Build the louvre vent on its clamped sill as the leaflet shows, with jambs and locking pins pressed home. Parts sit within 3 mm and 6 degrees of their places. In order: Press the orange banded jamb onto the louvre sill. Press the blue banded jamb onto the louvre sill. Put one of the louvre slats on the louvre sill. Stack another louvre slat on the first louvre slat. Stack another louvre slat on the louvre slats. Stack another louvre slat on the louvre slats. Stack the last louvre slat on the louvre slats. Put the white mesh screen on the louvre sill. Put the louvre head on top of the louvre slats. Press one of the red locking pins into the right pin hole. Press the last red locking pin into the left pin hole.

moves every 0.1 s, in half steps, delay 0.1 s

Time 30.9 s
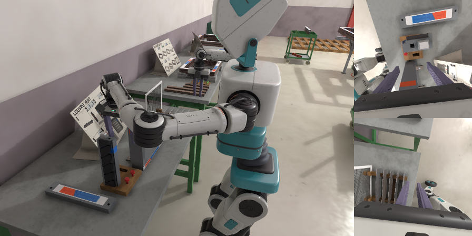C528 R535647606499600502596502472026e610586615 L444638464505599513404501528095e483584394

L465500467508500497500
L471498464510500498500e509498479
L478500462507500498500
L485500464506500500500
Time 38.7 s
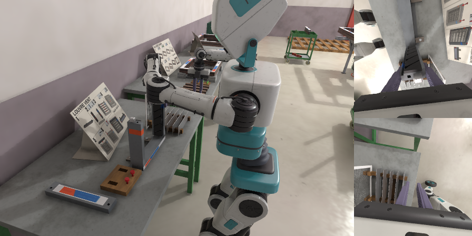C528 R535647606499600502596502472026e610587615 L479636547508597524404501528066e484581458

L500510500
L501510499
L501506499
hold
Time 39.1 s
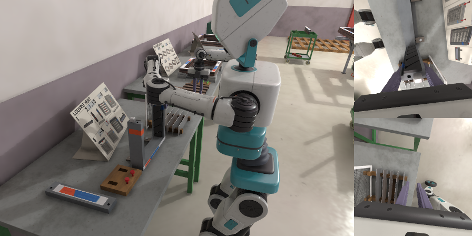C528 R535647606499600502596502472026e610587615 L479637548508597524404501528066e484581458

hold
L500508497
L500510497
L500514497
L500516497
L500520497
L500522497
L500524497
hold
L500526497
hold
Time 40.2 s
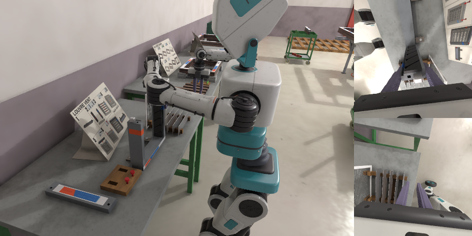C528 R535647606499600502596502472026e610587615 L480637548509597524404501528066e484582458

L499526499
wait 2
L499520496
L499516496497500500529
L497510497
L497504497
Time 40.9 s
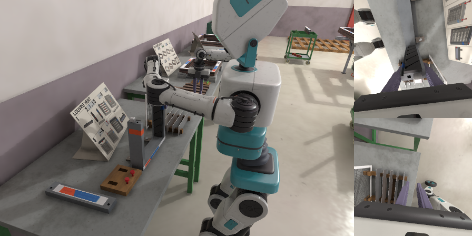C528 R535647606499600502596502472026e610587615 L480637548509597524404502528066e484582458

hold
hold
L501500499
R500500500
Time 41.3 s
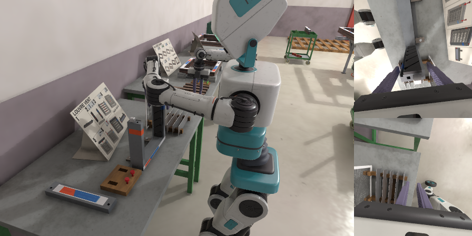C528 R535647606499600502596502472026e610587615 L479638547509597524404502528095e484582458

hold
hold
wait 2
R496504496 L499492499
R491510489500502500495 L499484496
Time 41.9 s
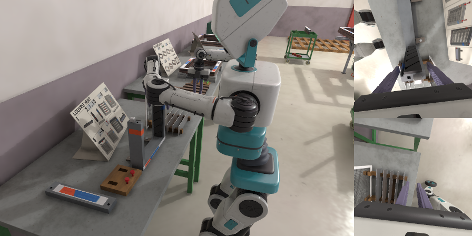C528 R535647606499600502596502472026e609587615 L479637547509597523404502528095e484582459

R484514482 L498476490
R477518475 L497468486
R471524469500500500505 L493460479496500501500
R467528465 L491454472494500503500e500464489
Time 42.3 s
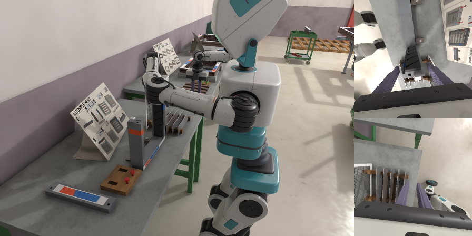C528 R532650603499600502596501471026e606586616 L479632545508597523404502528095e484580457

R467528465 L491456466492500503500
R468526464 L489460459489500503500
R468528464 L486462456486500503500
R468530464e456496502 L485464455483500506500
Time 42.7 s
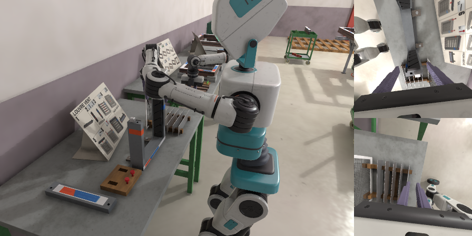C528 R524657594500600502596501471021e594587617 L476622537506599516404501528095e484571454

R471526467500502500500 L486470456483500506500
R475522471 L488474461486500503500
R478518476 L491480466487500502500
R481514479 L492482473489500503500
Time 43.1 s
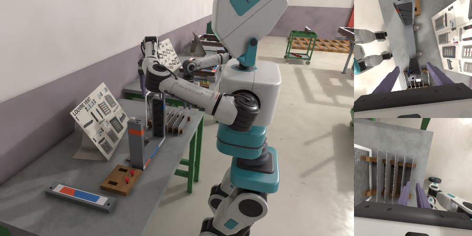C528 R518662587500600503595501470021e585587617 L474615528503600505404501528095e485566453

R487510485 L495488482
R490508490 L497492486496500501500
R494504494 L497494492
hold
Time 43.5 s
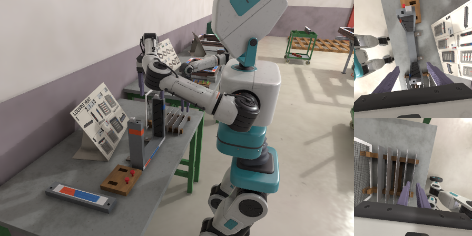C528 R515664584500600502595501470021e582588617 L473613524501600500404501528095e485564453

L500500500
hold
L499500499
R500504500 L494500489500504500500
R500506500 L488500475500508500500
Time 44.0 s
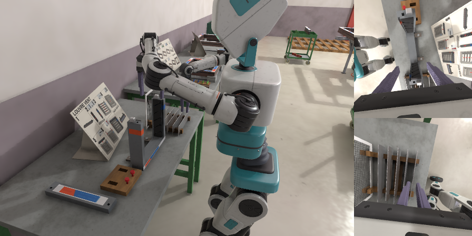C528 R515664584499600502595501470021e582588617 L472613524501600500404501528095e484564452

R500510500 L481500459500514500500
R500514500 L476498447500520500500
R500518500 L470498430500526500500
R500518500 L467496416500528500500e484502424
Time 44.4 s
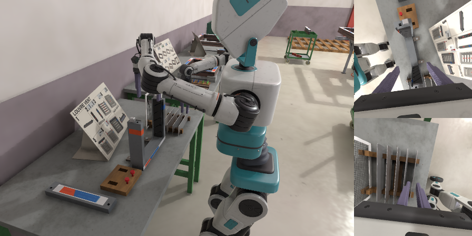C528 R515667584500600502595501470021e582589617 L468612514501600500408500540095e481566441

R500520500e500502500 L463494412499530499500
R500520500 L460494414497530500500e496486427
R499520501 L459496416499530501500
R500522500499500501500 L460498414500530500500e503504431
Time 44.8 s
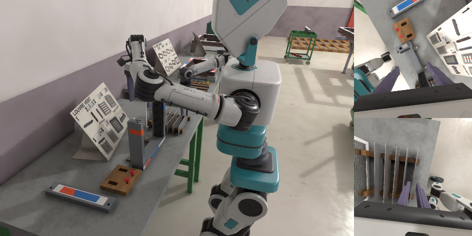C528 R515672584500600502595501470021e581590617 L460611495500600500420500560095e479565423

R497518500e500500500 L462500416499532499500
R500520500 L462502416497532500500
R499518501 L459508416499534501500
R503520500 L457516417500534503500
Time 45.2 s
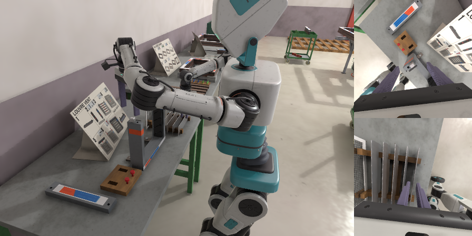C528 R515676584499600502595502470021e581590617 L451611476500600499437501577095e480567409

R500518500 L456520422499534504500
R500516500 L455526426497534506500
R499512499 L455534429497534506500
R499510499 L455538432499534507500
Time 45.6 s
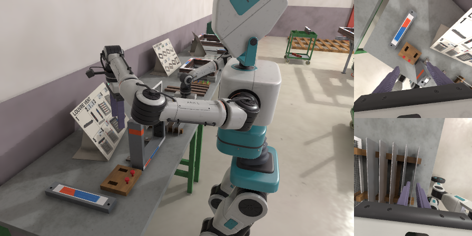C528 R515680584499600502595502470021e580592616 L441617459497600499459499591095e483572398

R499508499 L456544436499534507500
R500506500 L455546443499534507500
L455552446497534509500e515518467
Re500498500 L457556447499534510500
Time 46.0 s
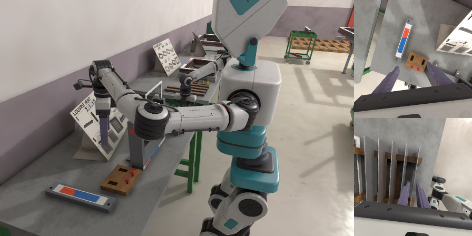C528 R515681584499600502595502470021e580593616 L431626445492600500484499599095e485577389

L457556450499534510500e514532469
L457556450499534510500
L461556454500530508500
L468546461500526508500
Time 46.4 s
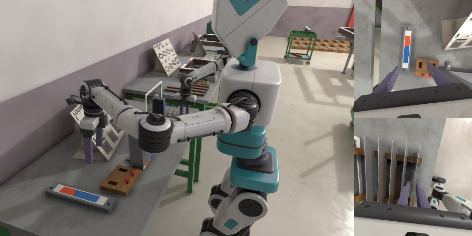C528 R515681584499600502595502470021e580592616 L422639434486599502510499600095e488583383

L475536468499522507500
L478530474499518504500
L483522481500512503500
L488516486500508503500
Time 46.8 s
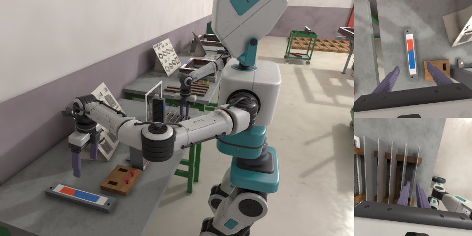C528 R515681584499600502595502470021e580592616 L416647427482598504525500597095e490586381

L494506492500504503500
L500502497
hold
hold
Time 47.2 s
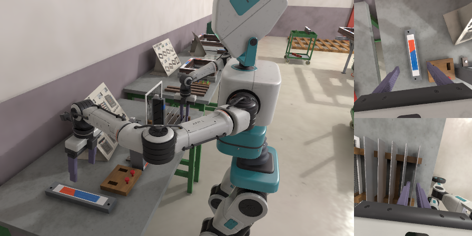C528 R515681584499600502595502470021e580592616 L415648425481598505528501596095e490587381

R500500500500500500479
hold
hold
hold
hold
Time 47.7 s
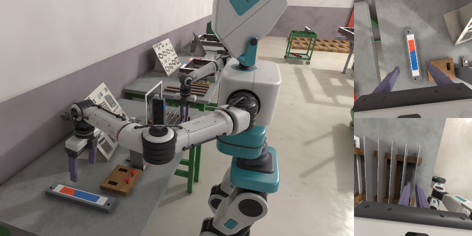C528 R515681584499600502595502470006e580592616 L415648426481598505528501596095e490587381

hold
hold
hold
R500492500
R500484500
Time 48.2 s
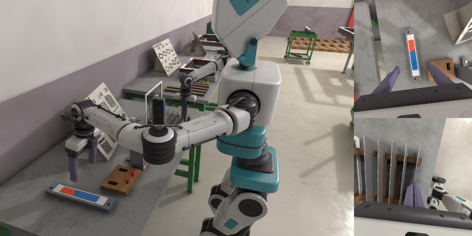C528 R515681584499600502595502470001e580592616 L415648426481598505527501596095e490587381

R500476500
R500468500
R499460496
R497458489501500501500
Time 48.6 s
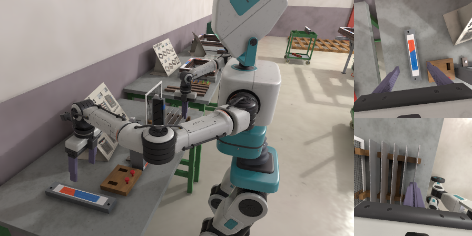C528 R515674584499600502595502470001e581590617 L415648426481598505528501596095e490587381

R494464472503500503500
R491474452501500504500
R487484435502500507500
R483488425502500507500
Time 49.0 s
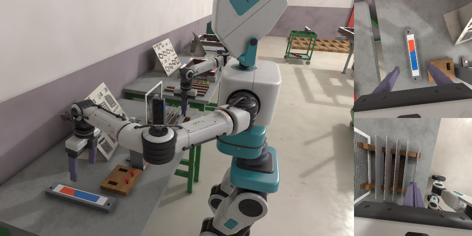C528 R513668574495600504595506470001e577589616 L415648426481598505527501596095e490587381

R480492423502500507500e445496488
R479494424502500510500
R479494424504500513500
R479494424505500515500
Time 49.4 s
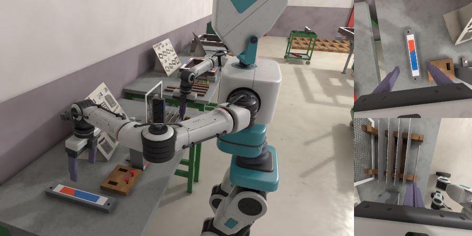C528 R509666557488599506595514470001e564590613 L415648426481598505528501596095e490586381

R473492424506500520500e432502473
R469494426506500523500
R463494429508500524500
R462494430508500527500
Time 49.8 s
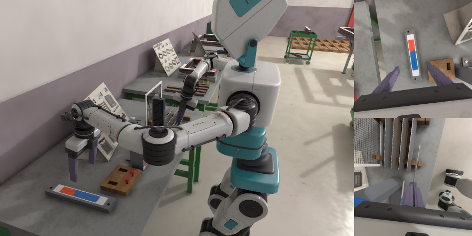C528 R503665543474596511592528471001e553591608 L415648426481598505527501596095e490588381

R466498431509500528500
R469498434508500530500
R472496437508500530500
R473496441510500530500
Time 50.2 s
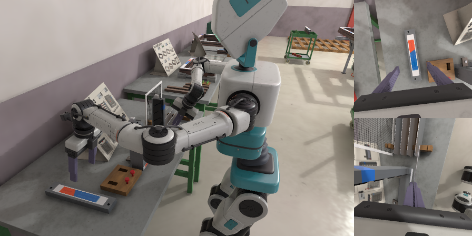C528 R495665527452586517582551474001e533596591 L415648426481598505527501596095e490587381

R475496445510500530500e442514422
R479498449508498530500e448502419
R481494451508498530500e450492416 Le500494500
R481492454509500528500e456490407
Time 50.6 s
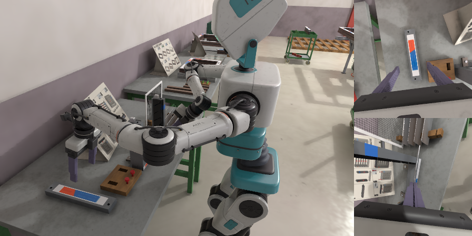C528 R490664515434572523568570479001e521597574 L416649426481598505528501596095e490587381

R482492458509500525500e464486410
R487498465509500522500e473484418
R481506476506500517500e482482438 Le500506500
R476512488502498510500e489478459
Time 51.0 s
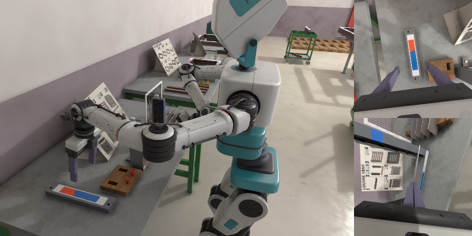C528 R487663508424559527556581483001e515595559 L415648426481598505527501596095e490585381

R479512499501498504500e494480480 Le500506500
R485508505500500500500e497482492
R492504503 Le500494500
hold
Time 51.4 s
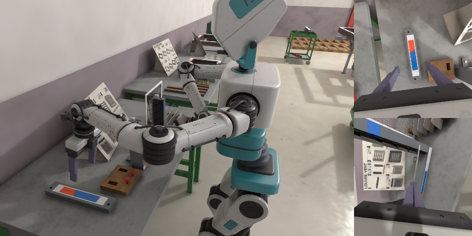C528 R483666508422556527554583483001e514590553 L416649426481598505527501596095e490587381

hold
hold
R500500500
hold
hold
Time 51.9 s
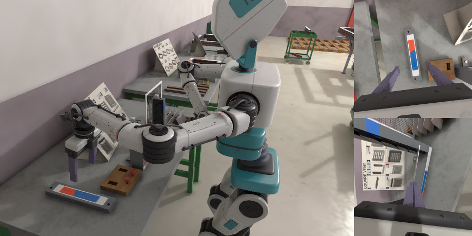C528 R483666508422556527554583483001e514589553 L415648426481598505528501596095e490586381

R499504501e498496493
R496506501
R493506502e498486487
R492506503
R490508502
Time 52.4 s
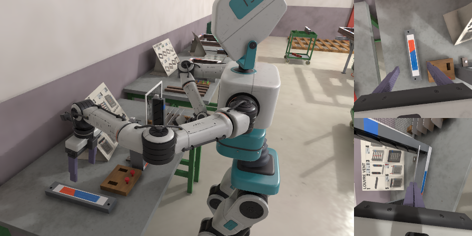C528 R481667508422556527554583483001e513587551 L415648426481598505528501596095e490586381

R492508503
R492506503
R492506503e499498496
R493506504
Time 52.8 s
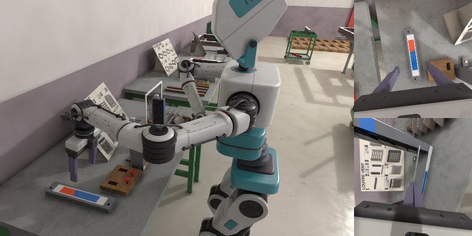C528 R479669509422556527554583483001e513587552 L415648426481598505528501596095e490586381

R493506502
R492508503
R492506503
R492504503
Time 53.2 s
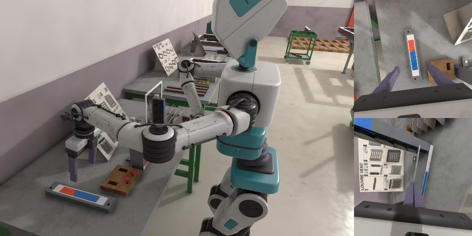C528 R478670509422556527554583483001e513587552 L415648426481598505528501596095e490586381

R492504503
hold
hold
hold
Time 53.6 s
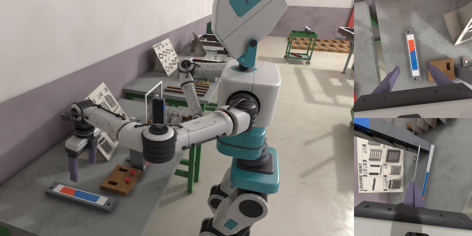C528 R476671510422556527554583483001e514587552 L415648426481598505528501596095e490586381

R497502500
R496504501
R492506503
R492506503
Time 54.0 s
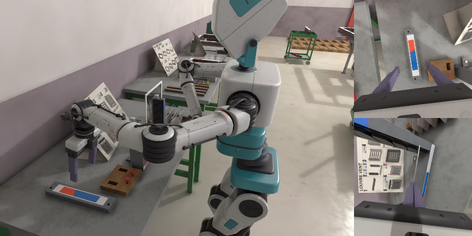C528 R476671510422556527554583483001e514588552 L415648426481598505527501596095e490586381

R492506503
R492506503
R492508503
R492508503
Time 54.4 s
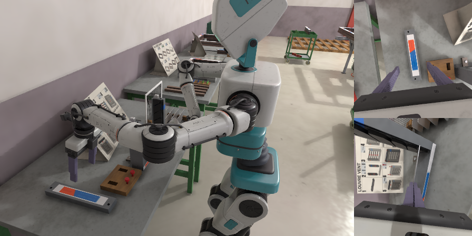C528 R473673511422556527554583483001e514588553 L415648426481598505527501596095e490586381

R493508502
R492506503
R492508503
R492508503
